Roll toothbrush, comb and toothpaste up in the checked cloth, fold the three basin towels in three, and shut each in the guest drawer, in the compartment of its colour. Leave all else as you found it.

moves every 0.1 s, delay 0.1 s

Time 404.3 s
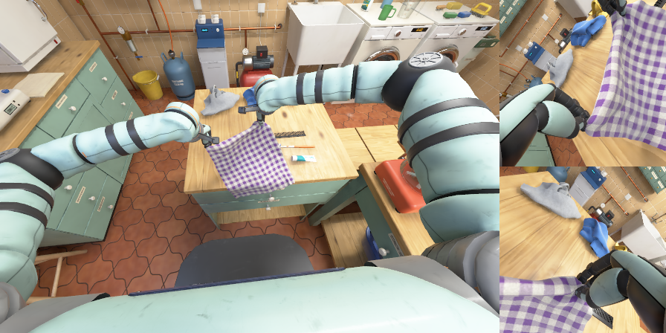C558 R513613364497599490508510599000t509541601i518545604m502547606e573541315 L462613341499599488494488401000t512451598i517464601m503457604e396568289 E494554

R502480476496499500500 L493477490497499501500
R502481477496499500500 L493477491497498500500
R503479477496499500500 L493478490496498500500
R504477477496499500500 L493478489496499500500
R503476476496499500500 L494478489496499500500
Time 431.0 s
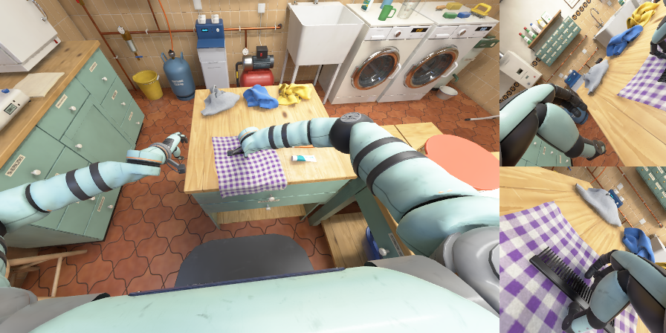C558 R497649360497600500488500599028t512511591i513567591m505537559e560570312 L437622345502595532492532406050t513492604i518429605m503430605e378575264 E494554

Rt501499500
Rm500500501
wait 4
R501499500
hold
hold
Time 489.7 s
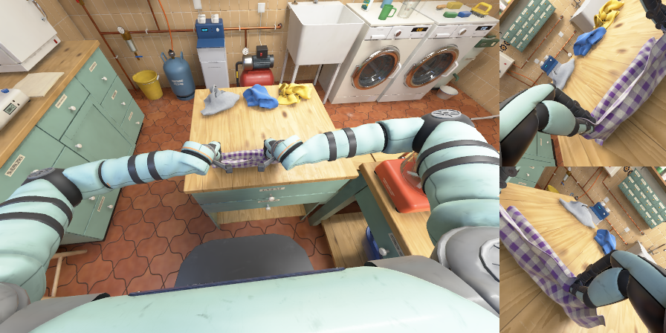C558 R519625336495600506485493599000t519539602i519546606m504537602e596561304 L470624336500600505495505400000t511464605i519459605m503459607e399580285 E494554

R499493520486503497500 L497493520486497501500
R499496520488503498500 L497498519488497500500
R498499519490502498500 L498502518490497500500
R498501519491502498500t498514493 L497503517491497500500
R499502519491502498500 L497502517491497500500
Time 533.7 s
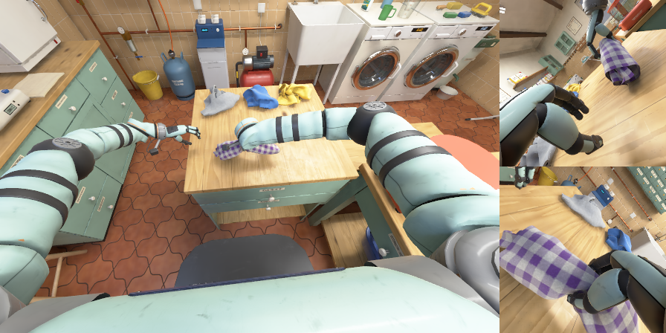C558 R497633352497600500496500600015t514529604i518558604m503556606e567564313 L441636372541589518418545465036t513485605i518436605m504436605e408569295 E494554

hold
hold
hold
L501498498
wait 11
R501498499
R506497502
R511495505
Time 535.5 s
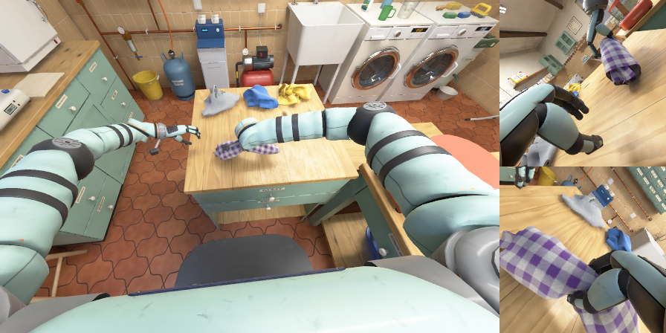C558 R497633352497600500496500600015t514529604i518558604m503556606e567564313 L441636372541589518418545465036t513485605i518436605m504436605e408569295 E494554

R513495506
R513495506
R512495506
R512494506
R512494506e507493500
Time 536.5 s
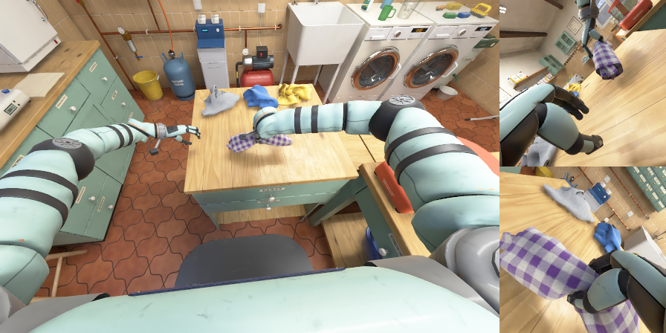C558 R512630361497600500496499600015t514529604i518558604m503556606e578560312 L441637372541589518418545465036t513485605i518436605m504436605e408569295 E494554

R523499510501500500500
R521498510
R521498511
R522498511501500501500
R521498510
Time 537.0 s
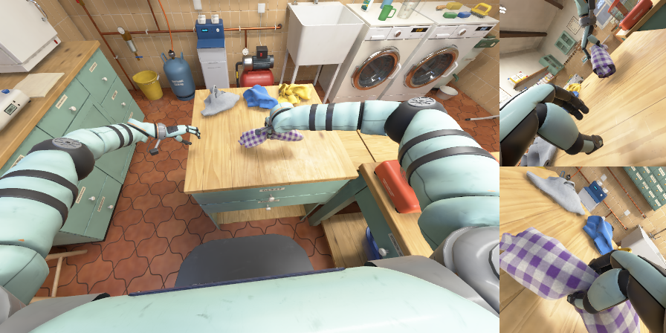C558 R524630367497600501496498600015t514529604i518558604m503556606e585559310 L441637372541589518418545465036t513485605i518436605m504436605e408569295 E494554

R522498510501500500500e508496498
R523498510e507496498
R522498510501500500500e507498497
R522498511
R521498511501500500500
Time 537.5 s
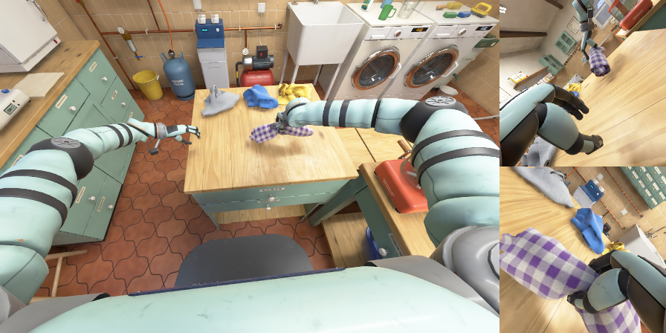C558 R536630373496600503496497600015t514529604i518558604m503556606e591557307 L441636372541589518418545465036t513485605i518436605m504436605e408569295 E494554

R521497511
R522497510501501500500
R522497510502500500500
R522497510
R521497510
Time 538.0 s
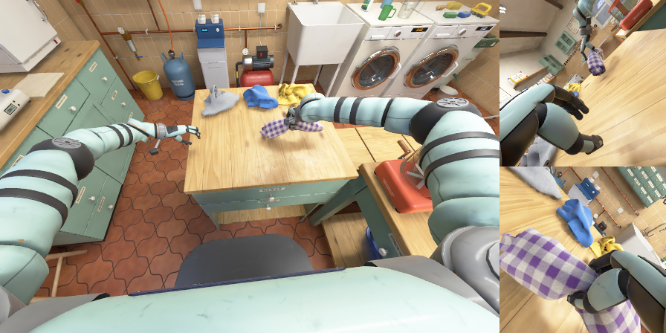C558 R548630380496600505496495600015t514529604i518558604m503556606e595556305 L441636372541589518418545465036t513485605i518436605m504436605e408569295 E494554

R521498510501500500500
R522498510
R523497510501501500500
R523498511e498499502
R521500511502500500500e496501503
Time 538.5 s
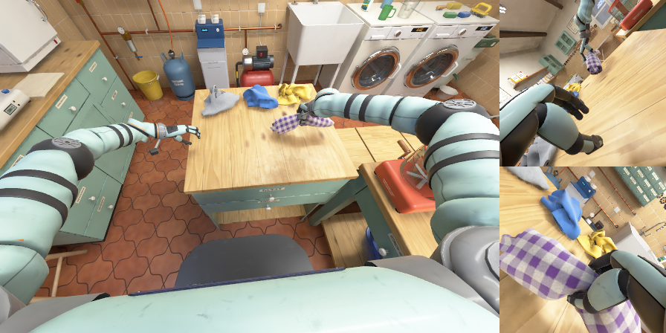C558 R561629386496600506496494600015t514529604i518558604m503556606e597556304 L441636372541589518418545465036t513485605i518436605m504436605e407569295 E494554

R513504509
R507509506502500500500
R504512505503500500500
R503511505503500500500
R503510505503500500500
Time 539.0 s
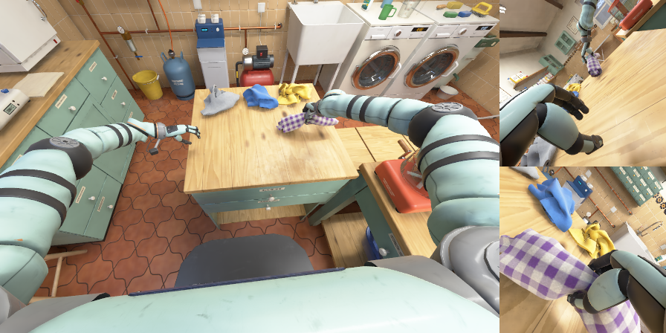C558 R568634391496600509496491599015t514529604i518558604m503556606e594559305 L441636372541589518418545465036t513485605i518436605m504436605e407568295 E494554

R504509504
R501508504502500500500
R499506504
R498506504502500500500
R498505504
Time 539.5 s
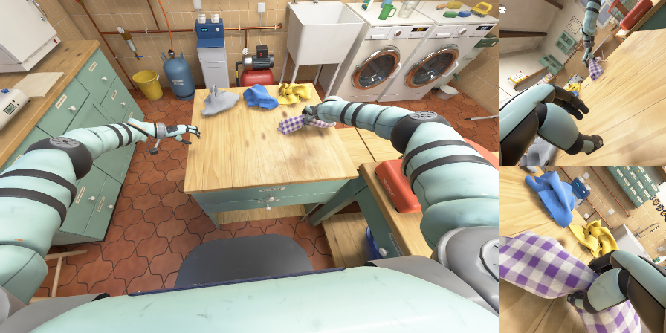C558 R569640395496599512496487599015t514529604i518558604m503556606e589565306 L441636372541589518418545465036t513485605i518436605m504436605e407568295 E494554

R499505503
R499505503502501500500
R499505504
R499505504501500500500
R499503501
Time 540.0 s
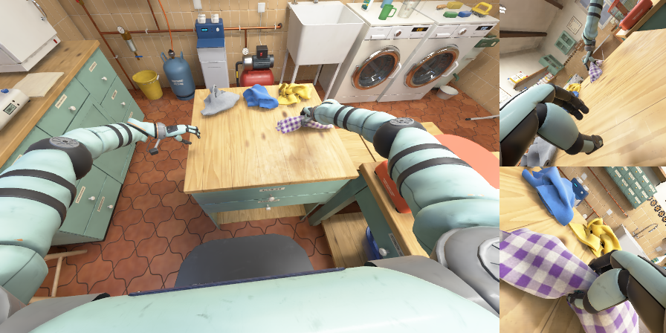C558 R569644398496599515497485599015t514529604i518558604m503556606e583570307 L441636372541589518418545465036t513485605i518436605m504436605e407568295 E494554

hold
hold
hold
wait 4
R500498497i499493499
Rt500509497i499494499m500495498
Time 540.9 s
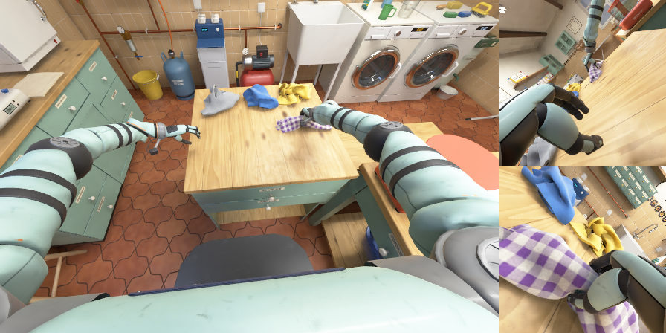C558 R569645399496599515496485599015t514529604i518558604m503556606e580572308 L441636372541589518418545465036t513485605i518436605m504436605e407569295 E494554

Rt499499500i500497501m500499499
Rt499490500i500502500m500504499
Rt498489500i500503500m500505499
Rt499490500i500504500m500505500
Rt499495500i500502500
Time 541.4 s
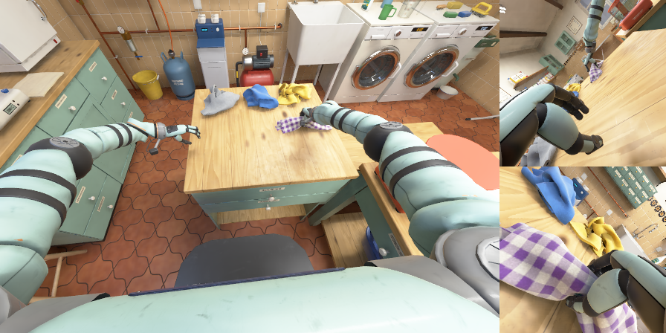C558 R569645399496599515496485599024t513522604i518559605m503558605e580572307 L441636372541589518418545465036t513485605i518436605m504436605e407568295 E494554

Rt500499500m500501500
Rt500498500i500502500m500502500
Rt500496500i500505500m500505500
hold
hold
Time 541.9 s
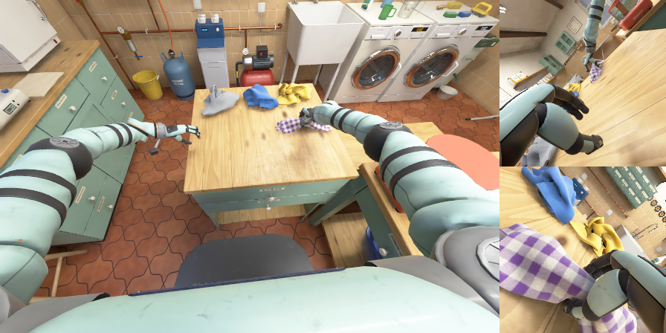C558 R569645399496599515496485599034t512516604i518562605m503563605e580572307 L441636372541589518418545465036t513485605i518436605m504436605e407569295 E494554

Rt500498500i500502500
Rt500494500i500505500m500505500
hold
hold
hold
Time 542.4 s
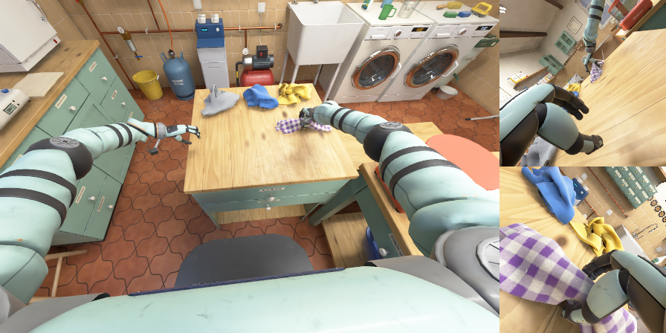C558 R569645399496599515496485599046t512510604i518569605m503569605e580572307 L441636372541589518418545465036t513485605i518436605m504436605e407568295 E494554

hold
Rt500498500i500502500m500502500
Rt500495500i500506500m500505500
Ri500505500
hold
hold
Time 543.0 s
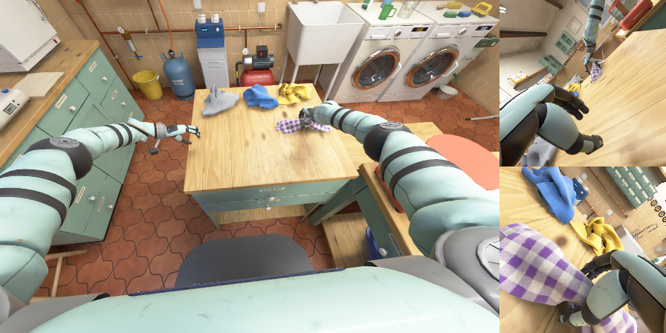C558 R569645399496599515496485599057t512505604i518574605m503574605e580572307 L441636372541589518418545465036t513485605i518436605m504436605e407568295 E494554

hold
Rt501498500i500502500m500502500
Rt501495500i500505500m500505500
Ri500505500
Rt500496500
hold
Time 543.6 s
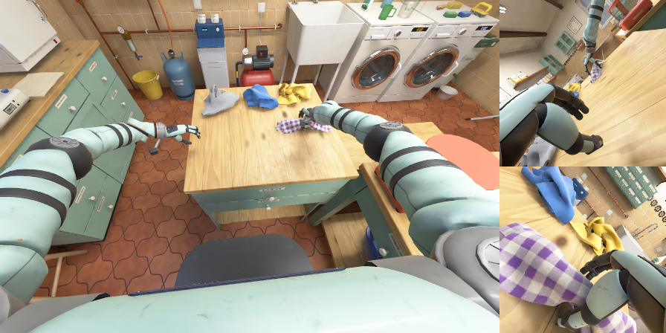C558 R569645399496599515496485599066t513500604i518579605m503579605e580572307 L441636372541589518418545465036t513485605i518436605m504436605e407568295 E494554

hold
Rt500498500i500502500m501502500
Rt500496500i500504500m501504500
Rt500497500
hold
Rt500499500i500501500m500502500
Rt500497500i500503500m500504500
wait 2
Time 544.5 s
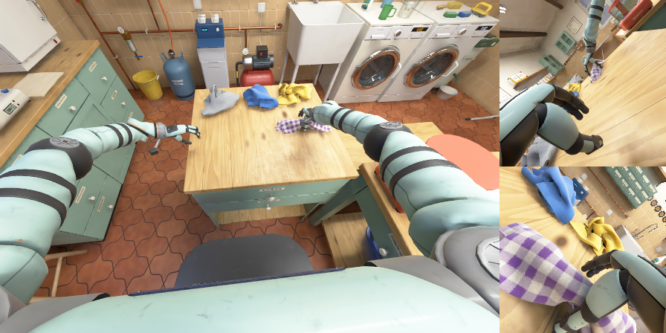C558 R569645399496599515496485599079t513494604i518585605m504585605e580572307 L441636372541589518418545465036t513485605i518436605m504436605e407568295 E494554

Rt500499500
hold
hold
hold
hold
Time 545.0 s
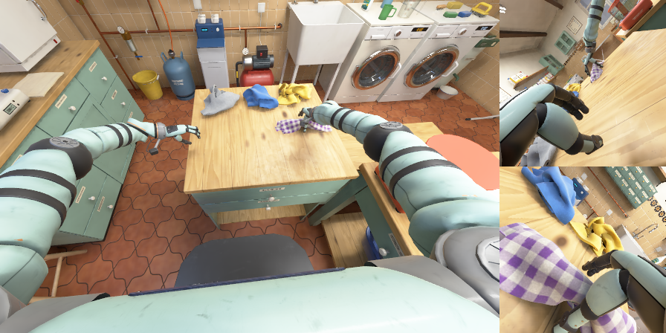C558 R569645399496599515496485599080t512491604i518587605m504587605e580572307 L441636372541589518418545465036t513485605i518436605m504436605e407568295 E494554

hold
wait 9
R499491496
R498487494
R499487493
R500487494e508487501
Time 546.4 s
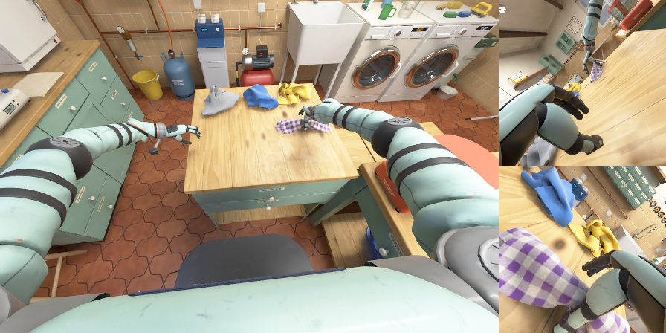C558 R569643398496599515496484599080t512491604i518587605m504587605e583569307 L441636372541589518418545465036t513485605i518436605m504436605e407568295 E494554

R500486495
R500486495
R500486495
R500487495t500502501i500498501m500498500
R499486494t500505501i500497501m500499500
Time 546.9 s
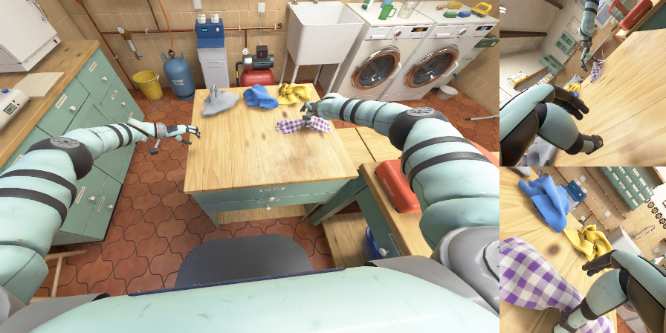C558 R569636397496599515496484599080t512491604i518587605m504587605e588563307 L441636372541589518418545465036t513485605i518436605m504436605e407569295 E494554

R498485492t500502501i500498501m500498500
R498485491t500502501
R498486491t500506501i500497501m500498500
R498486491t500504500i500498500m500496500
R498487492i500499499m500495500
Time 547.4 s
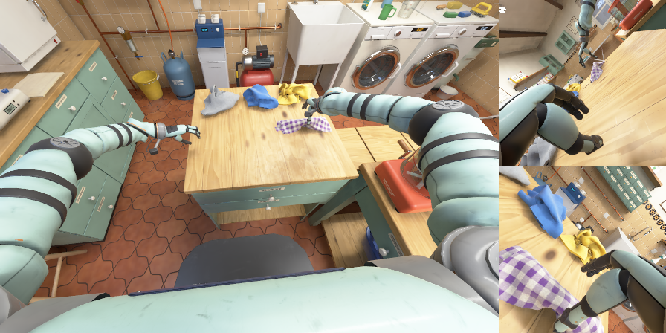C558 R568629394496599516496484599075t513496605i518583606m504585605e594557305 L441636372541589518418545465036t513485605i518436605m504436605e407569295 E494554

R498491495i500500499
R499496497i500502499
Ri500503498
Ri500504498
Rt500501500m500498500
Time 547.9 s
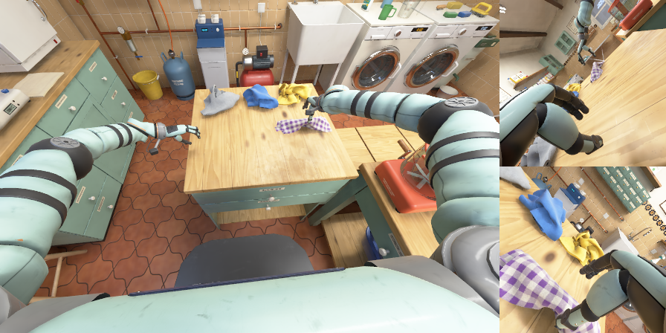C558 R568626393496599515496484599068t513499605i518579607m504581605e597555304 L441636372541589518418545465036t513485605i518436605m504436605e407569295 E494554

Rt500499500i500506498m499500500
R499498498i500503498
R498498497m500501500
Ri500502499
Ri500503499
Ri500504498
Rt500501500i500507498m500499500
Rt500507501i500503499m500497500 L500497498
R500497499t500513501i500499500m500495500e499500502 Le498501500
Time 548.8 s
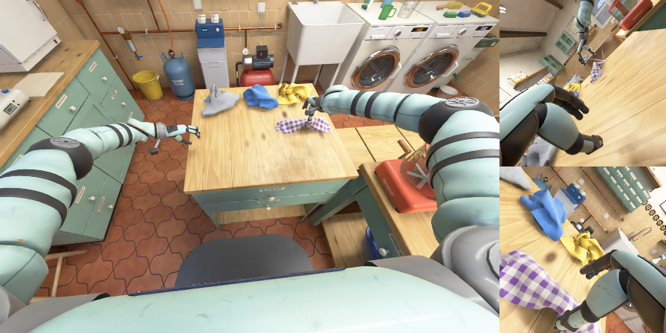C558 R567626392496599515496485599069t513498605i517580607m504580605e597555304 L441636372541589518418545465036t513485605i518436605m504436605e407569295 E494554

Rt500515501i500496501m500495500e501501502 Le493500501
Rt500495499i501507498m500503500e503504502 L500497499e490499502
Ri501506498e505505501 Le488499502
Ri501506498e506506501 Le487500501
R500497498i500503498e507507501 Le487501501
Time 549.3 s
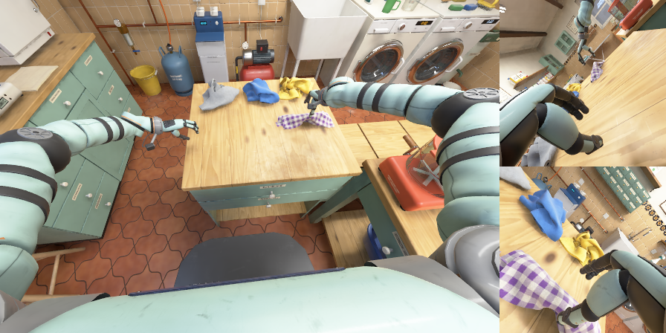C559 R567620390496599515496485599065t513501605i518580607m504580605e599550302 L441630369541589518418545465036t513485605i518436605m504436605e402561293 E494554

Re507508501 Le488501502
Ri500503498e506509501 Le489502502
Rt500502500i500507498m500499500e506509502 Le490503501
Rt500508501i500503499m500497500e505508502 Le491504501
R500499498t500514501i500498500m500495500e504508502 L500498498e493504502
